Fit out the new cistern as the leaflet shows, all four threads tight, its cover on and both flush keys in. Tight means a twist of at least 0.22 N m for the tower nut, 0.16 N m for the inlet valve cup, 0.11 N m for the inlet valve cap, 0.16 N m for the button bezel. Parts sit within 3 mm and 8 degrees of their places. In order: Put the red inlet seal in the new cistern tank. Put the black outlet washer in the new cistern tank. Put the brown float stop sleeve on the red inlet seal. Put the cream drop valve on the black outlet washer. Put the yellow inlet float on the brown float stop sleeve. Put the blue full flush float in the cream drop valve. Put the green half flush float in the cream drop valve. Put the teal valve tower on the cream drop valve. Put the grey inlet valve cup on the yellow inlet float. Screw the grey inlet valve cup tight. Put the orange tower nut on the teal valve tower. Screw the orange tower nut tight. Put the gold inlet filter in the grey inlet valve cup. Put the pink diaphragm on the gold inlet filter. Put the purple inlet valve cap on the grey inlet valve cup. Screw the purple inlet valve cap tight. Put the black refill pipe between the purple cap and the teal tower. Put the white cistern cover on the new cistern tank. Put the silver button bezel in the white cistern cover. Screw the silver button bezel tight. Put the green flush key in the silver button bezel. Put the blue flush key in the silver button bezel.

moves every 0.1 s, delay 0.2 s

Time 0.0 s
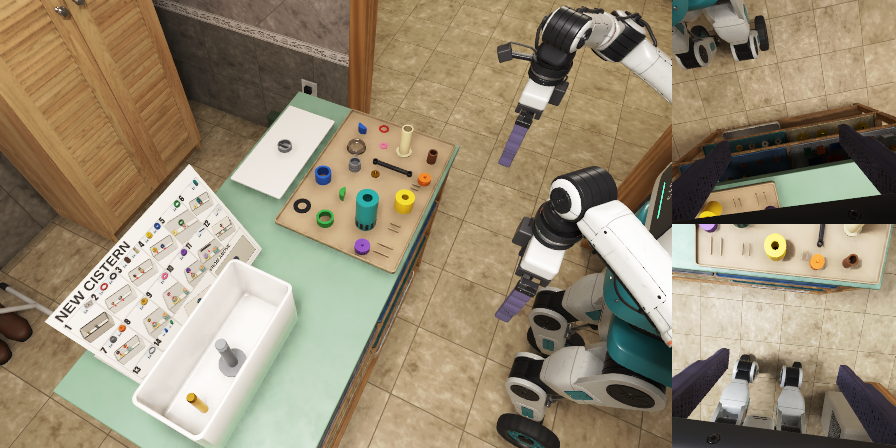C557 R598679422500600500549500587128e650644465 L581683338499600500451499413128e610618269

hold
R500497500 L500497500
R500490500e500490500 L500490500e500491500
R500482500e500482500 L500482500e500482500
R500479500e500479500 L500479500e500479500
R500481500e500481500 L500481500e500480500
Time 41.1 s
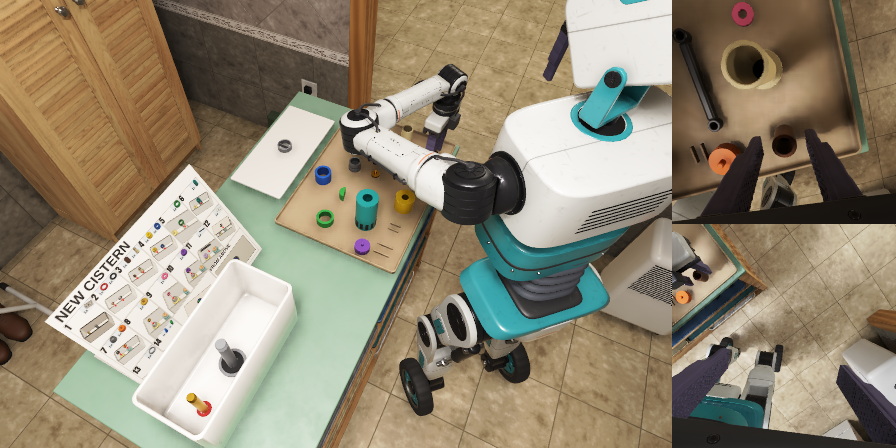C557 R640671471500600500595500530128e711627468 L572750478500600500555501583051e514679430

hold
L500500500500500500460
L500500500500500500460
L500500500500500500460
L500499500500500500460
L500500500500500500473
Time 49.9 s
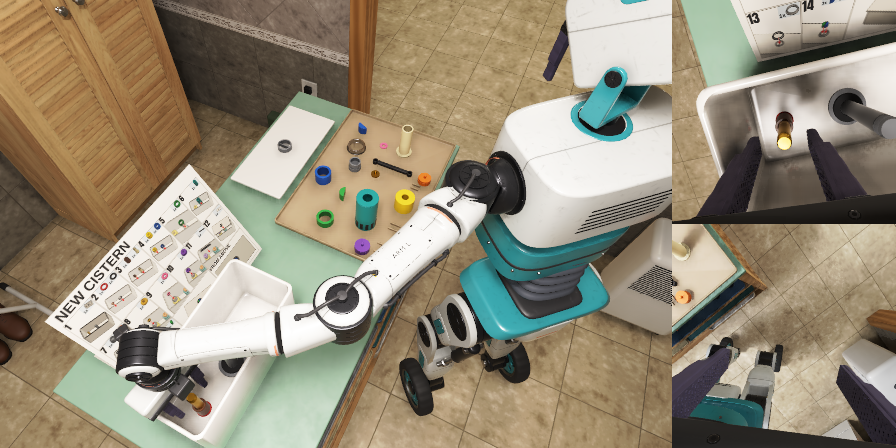C557 R640671471500600500595500530128e711627468 L430723299499600500551501586055e504655316

L523480535500499499500e524495480
L529492542501499499500
L531499546
L531501547
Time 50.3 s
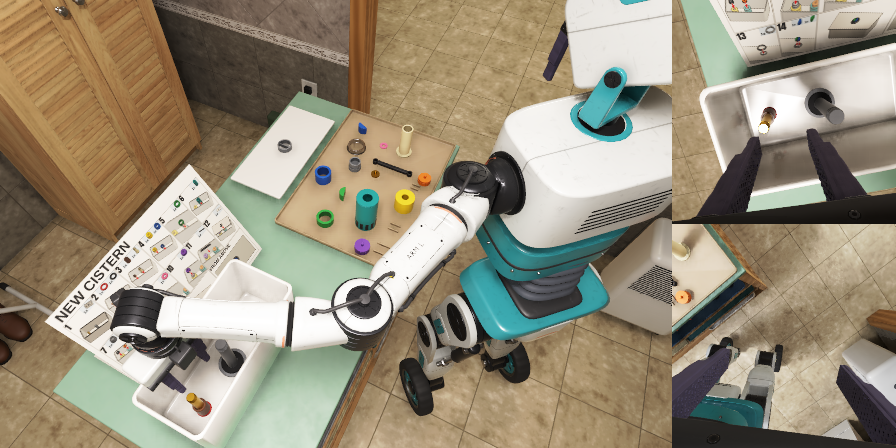C557 R640671471500600500595500530128e711627468 L437709311499600499550501586055e514651308

L531501547501499499500e514503491
L531501547e509506494
L531501547e506505496
L531501546e500502500
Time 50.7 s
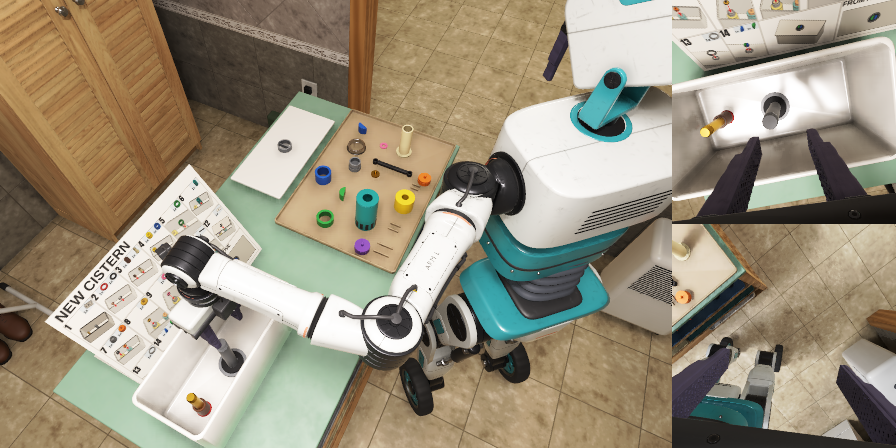C557 R640671471500600500595500530128e711627468 L451709332499600499550502587055e521652303

L531501547501499499500e498501501
L531501547e493502504
L530501547
L530501547
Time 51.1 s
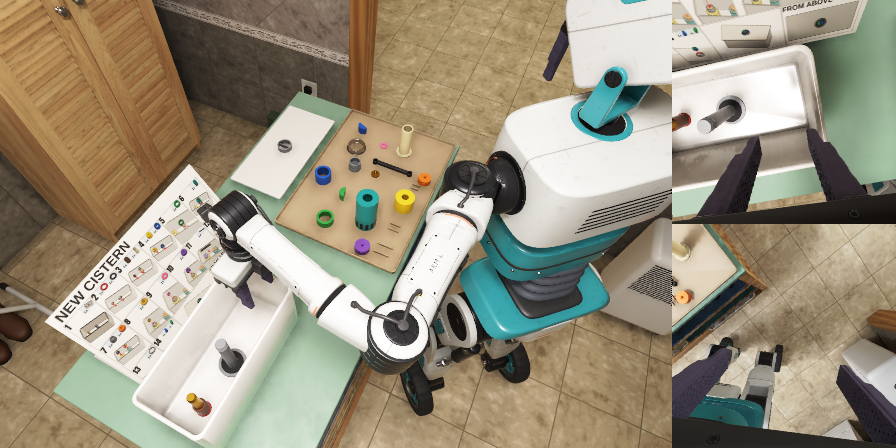C557 R640671471500600500595500530128e711627468 L464709352499600499549502587055e520653303

L531502547501499499500
L531503547e478502516
L530504546e475504519
L530504546e472503524
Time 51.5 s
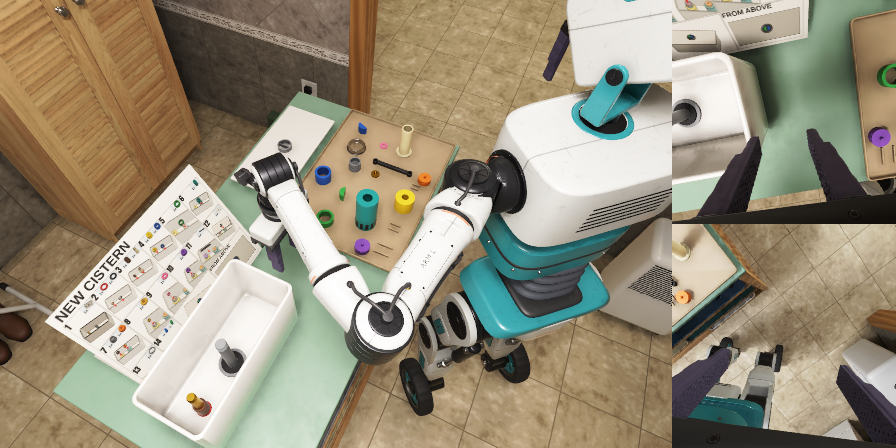C557 R640671471500600500595500530128e712627468 L478710373499600499548501588055e512652309

L530504546501499499500
L530505545
L530505545
L530505545
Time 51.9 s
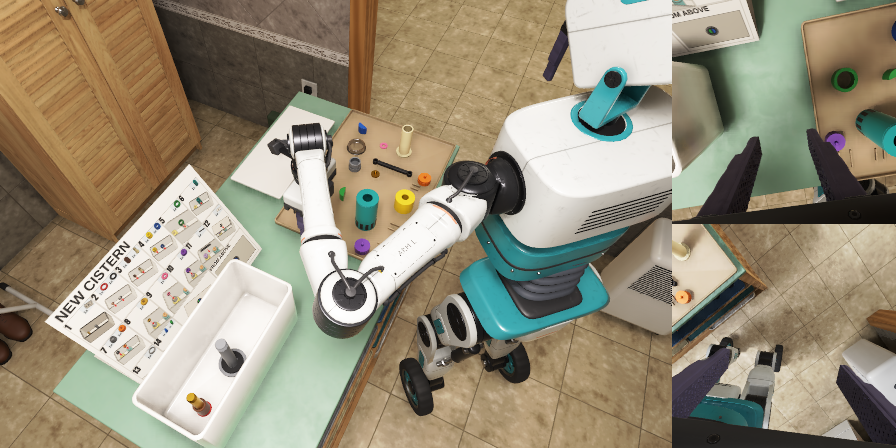C557 R640671471500600500595500530128e711627468 L491712393499600499547501588055e499653322

L529504546500499499500
L529504546
L530504546
L530504545
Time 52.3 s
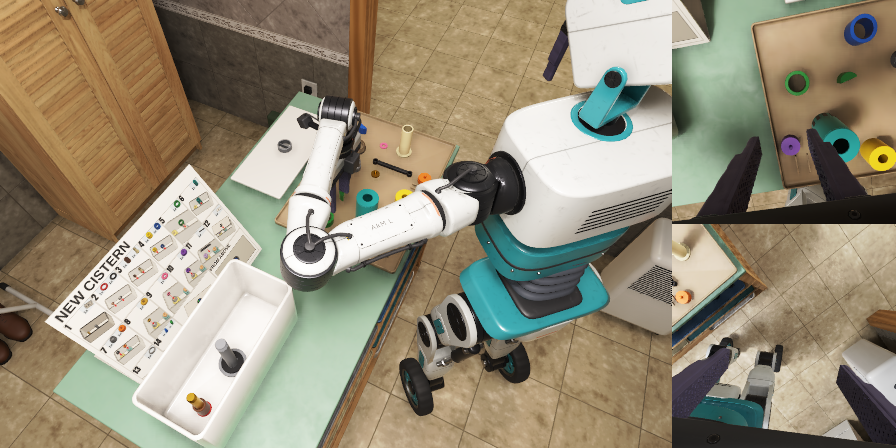C557 R640671471500600500595500530128e711627468 L504714414500600499547501588055e485656345

L529505545
L530505545501499500500e497506561
L530504545e503504560
L529503545e509508559
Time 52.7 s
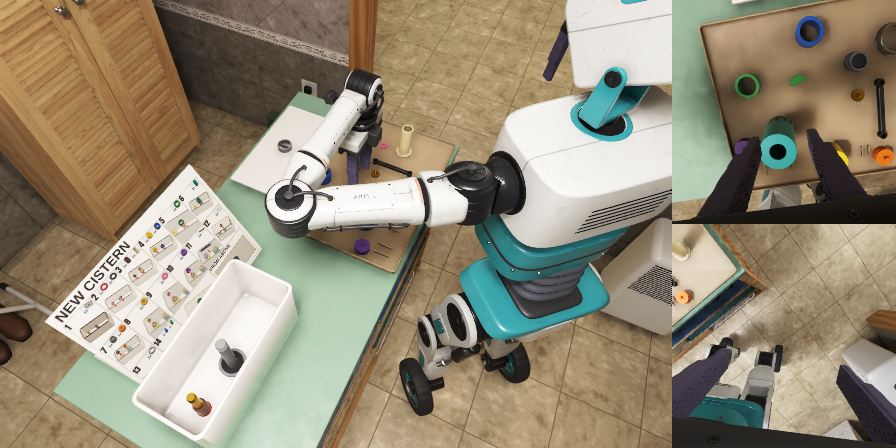C557 R640671471500600500595500530128e711627468 L517716434500600499546501589055e481660373

L529505545e514508557
L530505546501499500500e517505553
L530505546e522503552
L529504545
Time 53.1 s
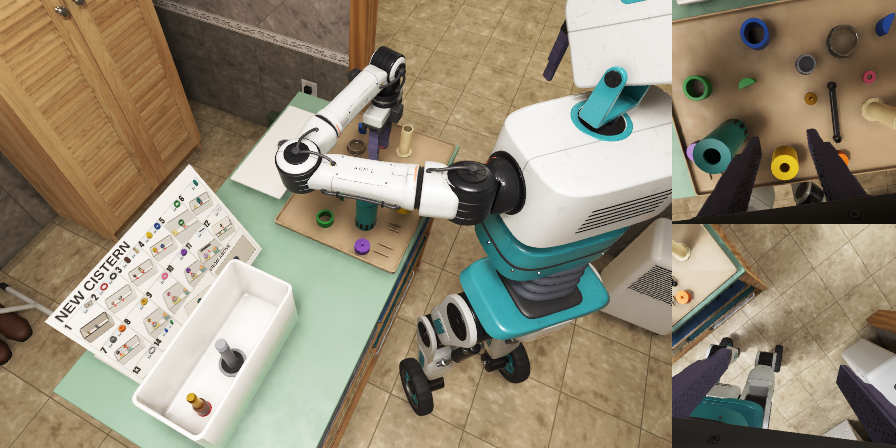C557 R640671471500600500595500530128e711627468 L531718454500600499545501589055e487663399

L529504545
L529504546
L525504541
L520503532501499500500
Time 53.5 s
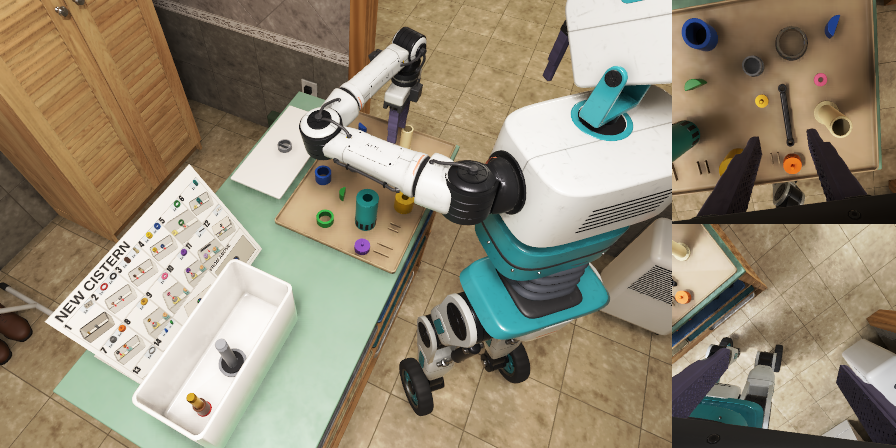C557 R640671471500600500595500530128e711627468 L546720477500600499545501590055e499664420

L512502520
L504501508
hold
hold
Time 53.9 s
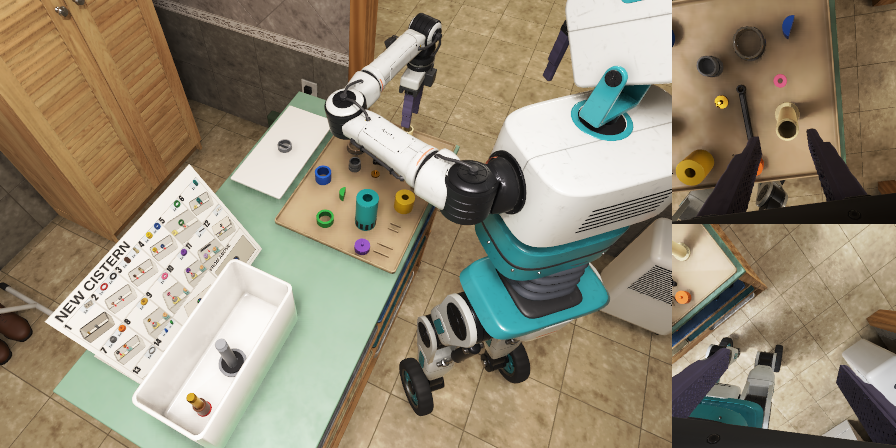C557 R640671471500600500595500530128e711627468 L552721487500600499544501590055e507664428

hold
hold
L500512501
L499525501
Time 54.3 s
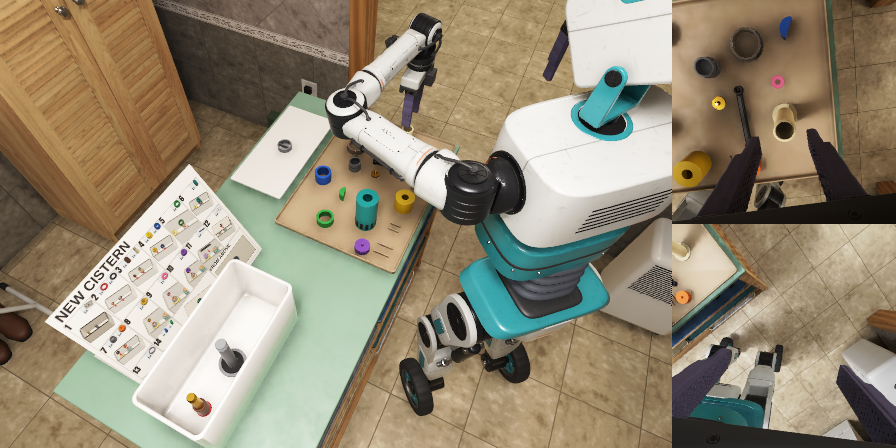C557 R640671471500600500595500530128e711627468 L552721487500600500544500590055e507664428

L499534501
L500536500
L500532500
L500526500
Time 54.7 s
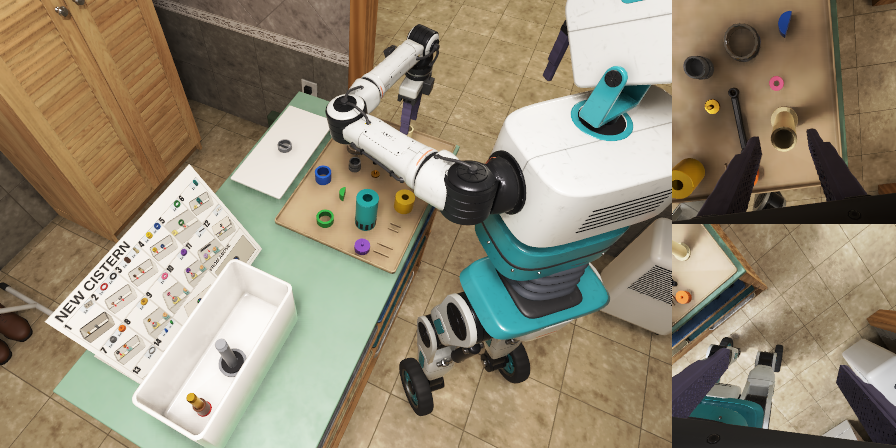C557 R640671471500600500595500530128e711627468 L551733487500600499544501590055e507670427

L500519500
L500513500
L500507500
L500502500
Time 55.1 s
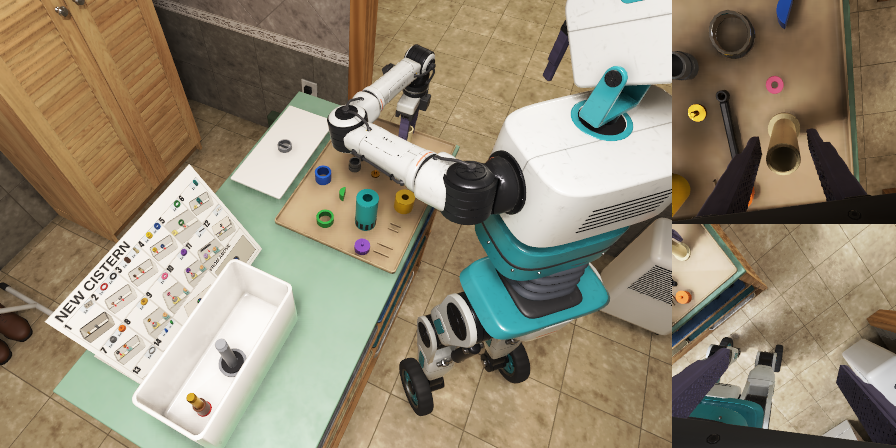C557 R640671471500600500595500530128e711627468 L552743487500600500544500590055e508674427

hold
hold
L500500500501501500460
L500500500501501500460
L500500500500500500460
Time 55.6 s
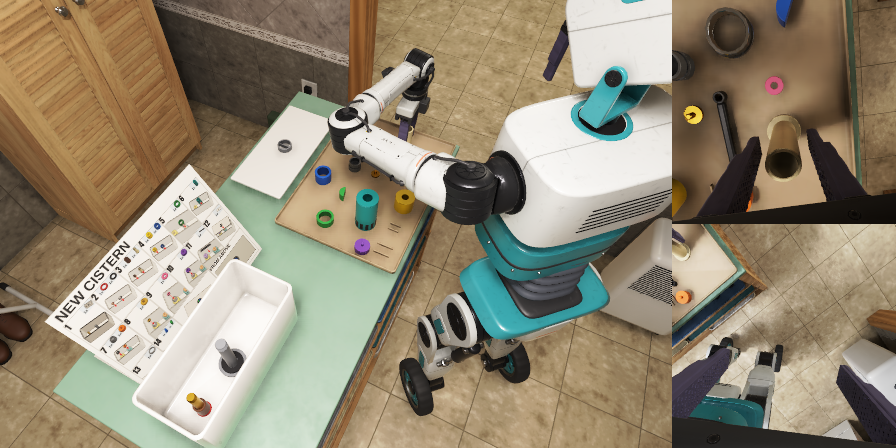C557 R640671471500600500595500530128e711627468 L552744487500600500544500590055e507675426

hold
hold
L500500500500500500467
hold
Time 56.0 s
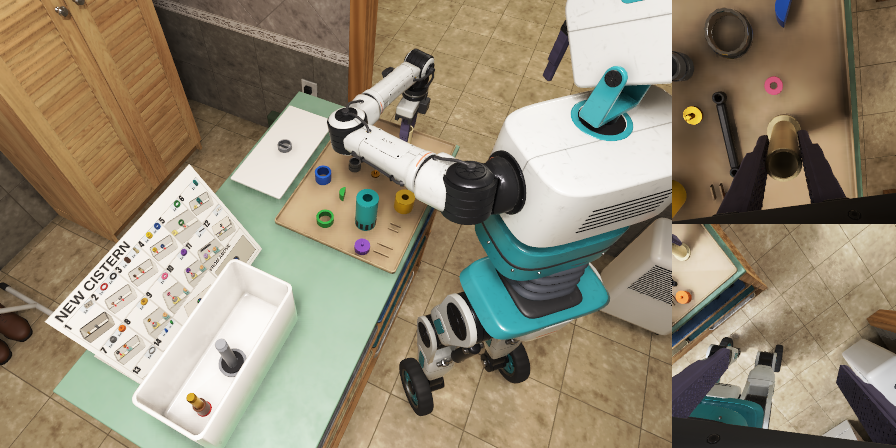C557 R640671471500600500595500530128e711627468 L552744487500600500544500590032e507675426

hold
L499494499
L497483496
L492475488
L484472476
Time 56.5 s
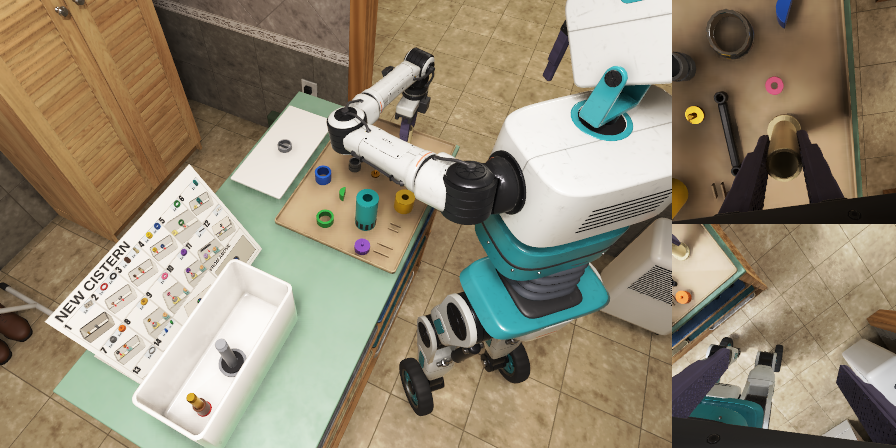C557 R640671471500600500595500530128e711627468 L551741486500600501544499590032e506673426

L477473467
L474477462
L473480460
L473480460
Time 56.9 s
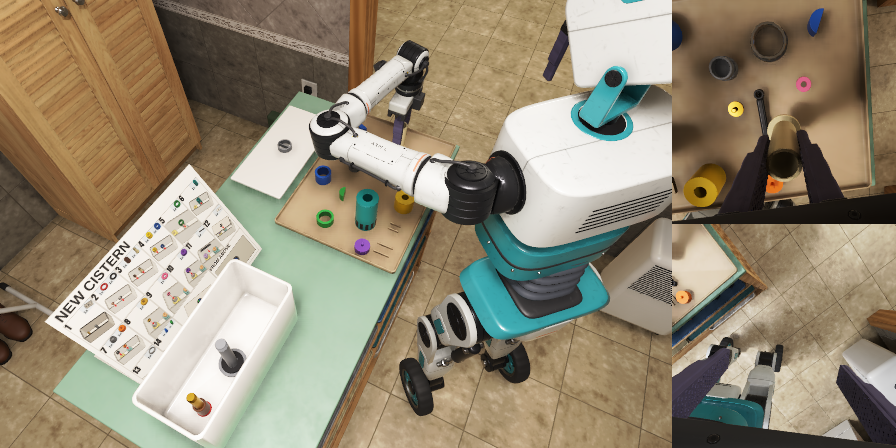C557 R640671471500600500595500530128e712627468 L542729473500600501544499590032e495668414

L473480460
L473480460
L473480460
L473480460
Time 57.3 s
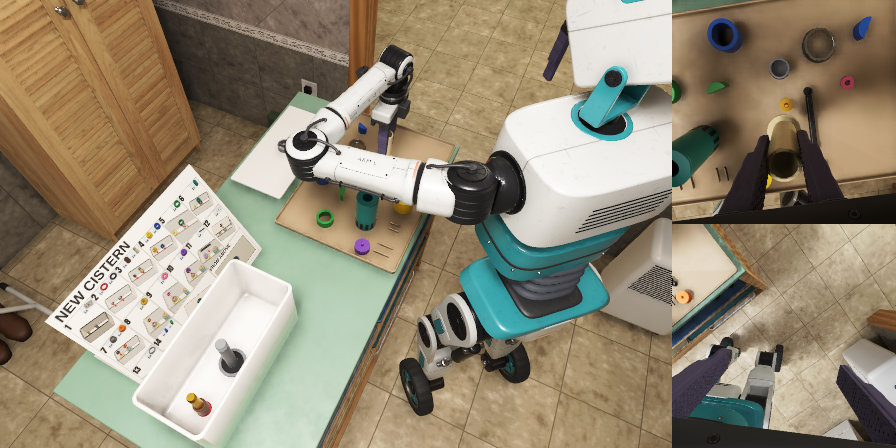C557 R640671471500600500595500530128e712627468 L530720455500600501544499590032e485664395

L473481460
L473482460
L472485460
L471488458
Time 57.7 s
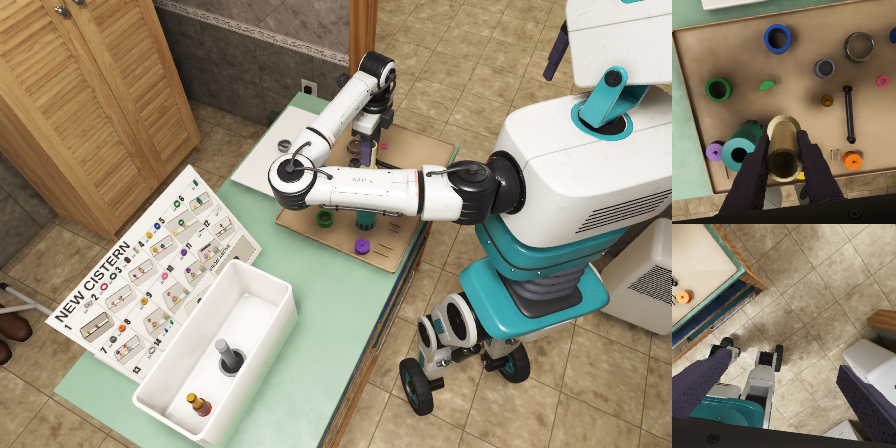C557 R640671471500600500595500530128e712627468 L518712438500600501544499590032e481659373

L471490458
L471492458
L471492458e515496448
L471492458
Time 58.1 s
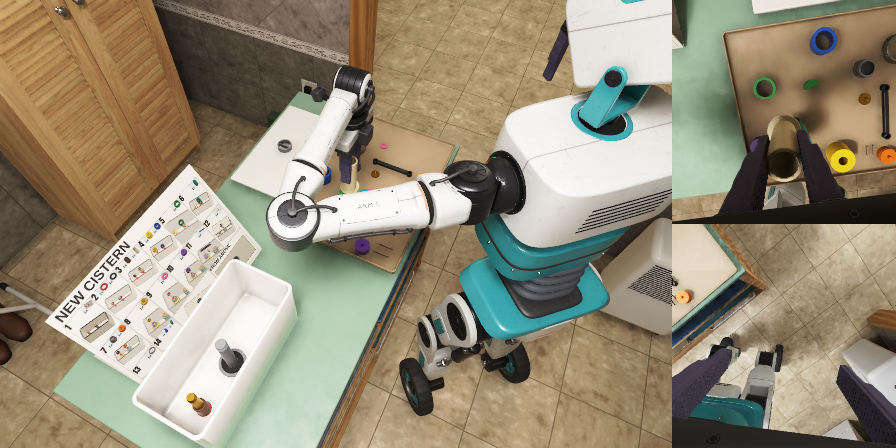C557 R640671471500600500595500530128e712627468 L505707419500600501544499590032e485655348

L471492458
L471492458
L471492458500501500500e528491461
L471492458e530483465
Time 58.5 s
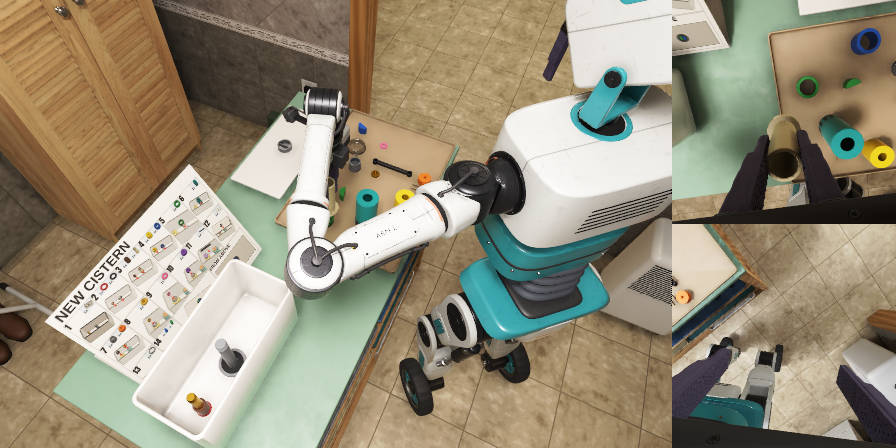C557 R640671471500600500595500530128e711627468 L492704400500600501544500590032e495654326

L471492458e530480470
L471492459e527482477
L471492458
L470493458
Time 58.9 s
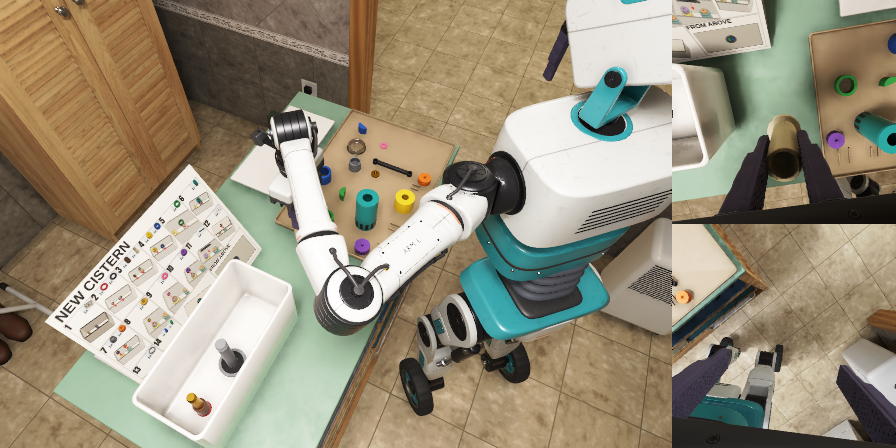C557 R640671471500600500595500530128e711627468 L479700381500600501545499589032e508647313

L470495458
L471497458
L471499457e510501493
L471501457e505504496
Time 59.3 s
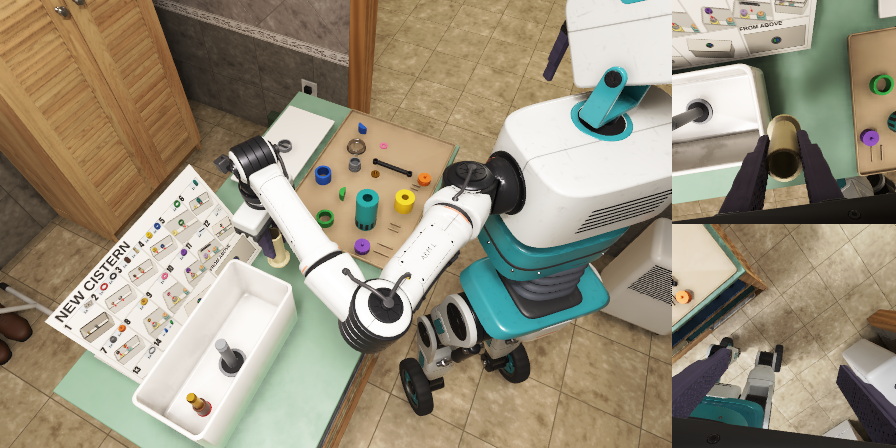C557 R640671471500600500595500530128e711627468 L466698362501600501545499589032e516645307

L470502458
L470503459
L474504463
L480503472
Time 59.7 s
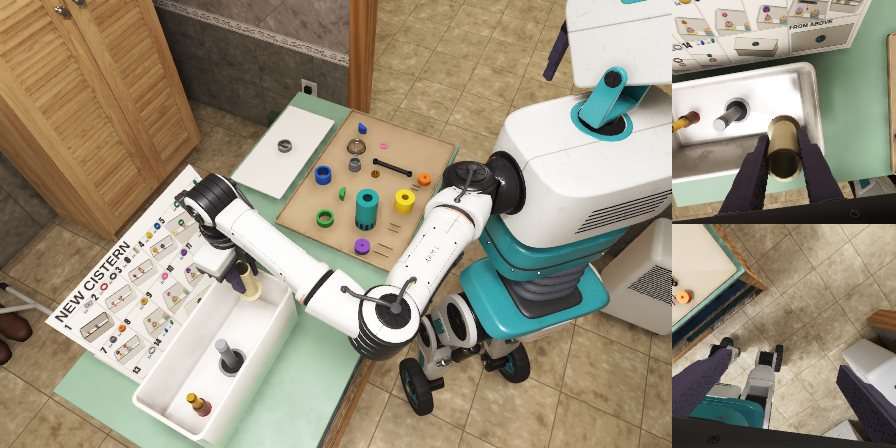C557 R640671471500600500595500530128e712627468 L453698343501600501545499589032e517646306

L487502483
L495501493
L499500499
hold
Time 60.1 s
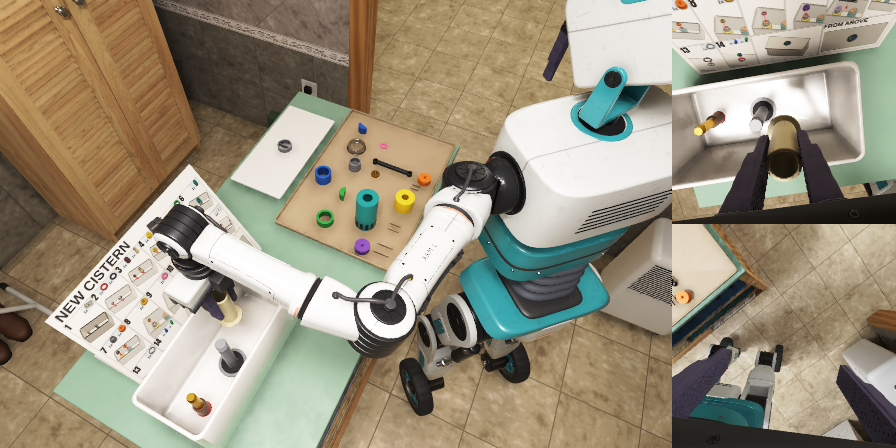C557 R640671471500600500595500530128e712627468 L448699334500600500545499589032e516646307

hold
L494506491
L489512481
L487517478500500501500e498508500
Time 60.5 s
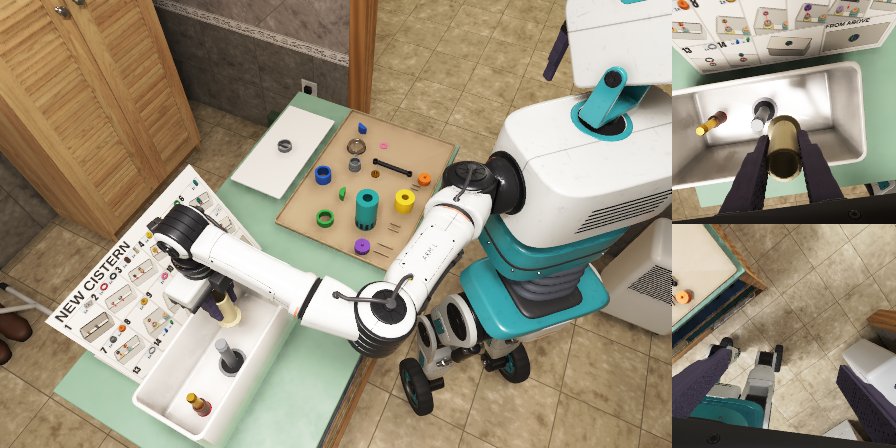C557 R640671471500600500595500530128e711627468 L447700332500600500545500589032e516646307

L488519480e498509500
L493516488e498507500
L498513496
L500512500
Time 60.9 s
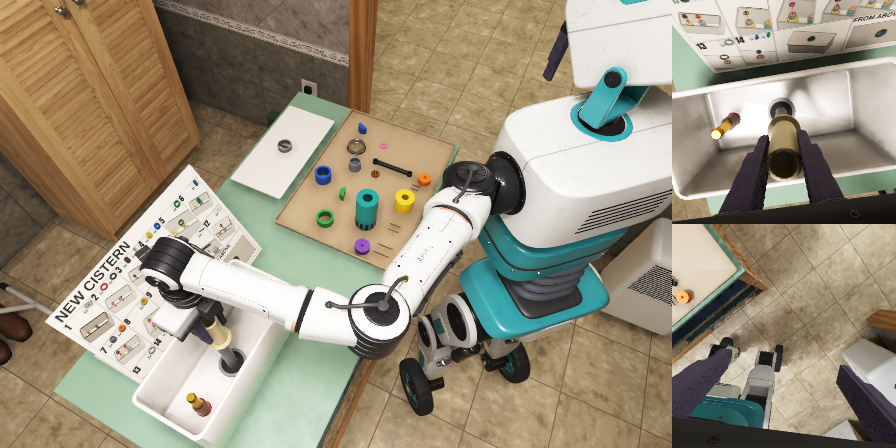C557 R640671471500600500595500530128e711627468 L442708324500600500545500589032e515649307

L500513500
L500519501
L500525501
L500528500
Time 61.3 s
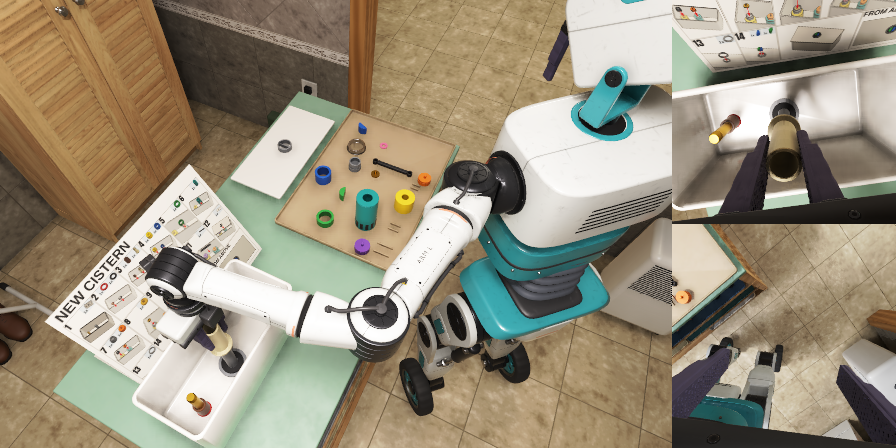C557 R640671471500600500595500530128e711627468 L442715324500600500545500589032e515651307

L499528500e499511500
L499528500e499513500
L500528501e498512500
L500528501
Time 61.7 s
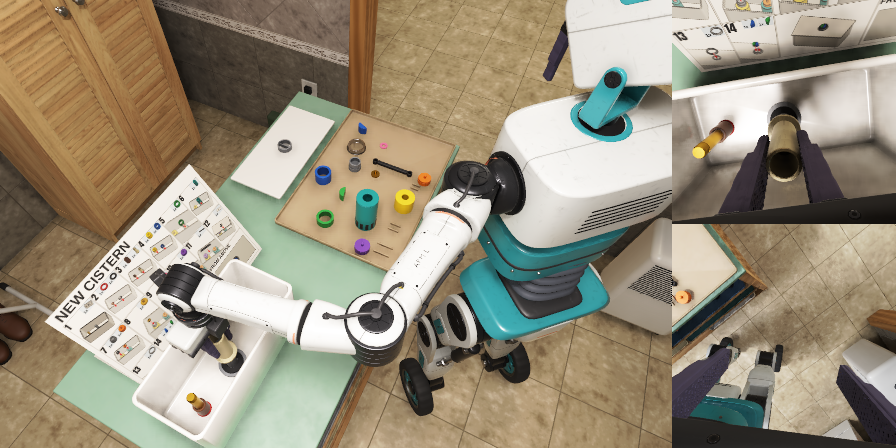C557 R640671471500600500595500530128e711627468 L442729324500600500545500589032e515656307

L500526500
L500519500
L500512500
L500505500
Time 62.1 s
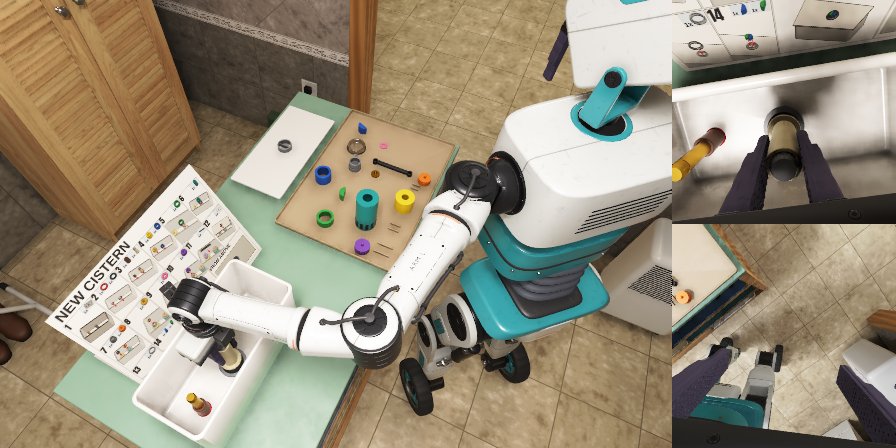C557 R640671471500600500595500530128e711627468 L442739324500600500545500589032e514660307

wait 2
L500500500500500500540
L500500500500500500540
L500500500500500500540
L500500500500500500540
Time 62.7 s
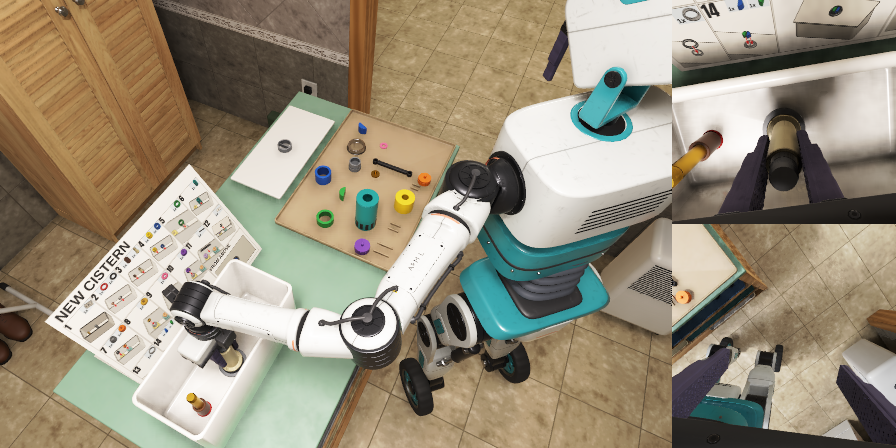C557 R640671471500600500595500530128e711627468 L442740324500600500545500589032e514660307

hold
L500500500
hold
hold
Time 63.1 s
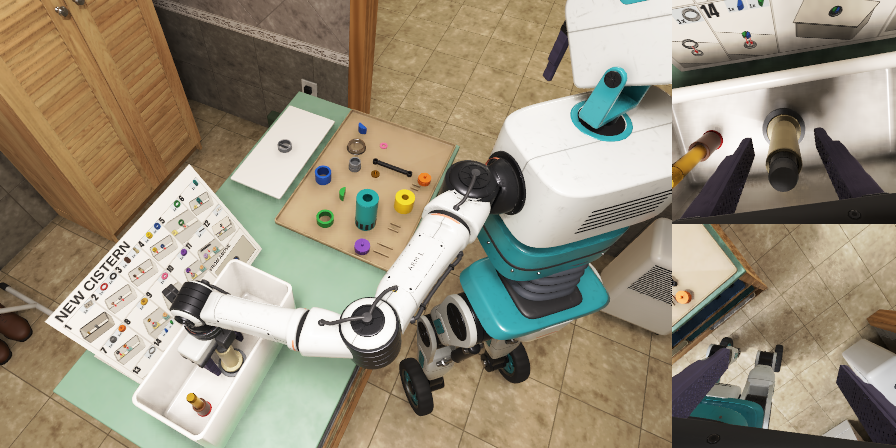C557 R640671471500600500595500530128e711627468 L442740324500600500545500589072e514660307

hold
hold
L500492501
L501479502
L503466503e504492496
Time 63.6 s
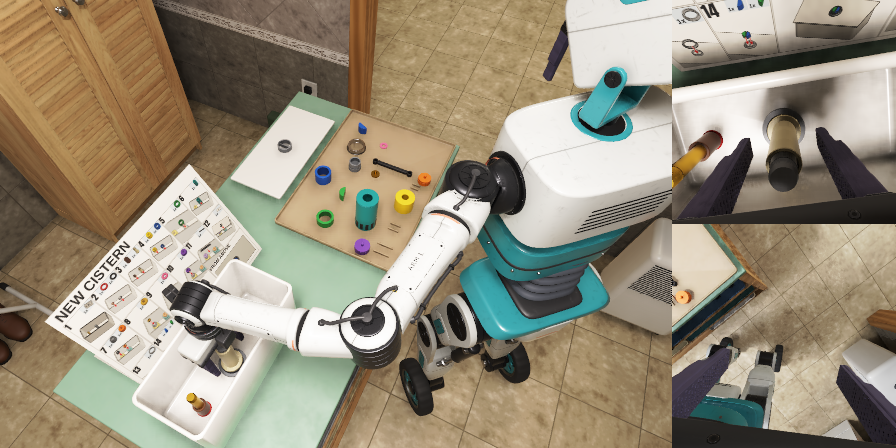C557 R640671471500600500595500530128e711627468 L442740324500600500545500589076e514659307

L505455506
L510454513
L518461523500499499500
L523470532
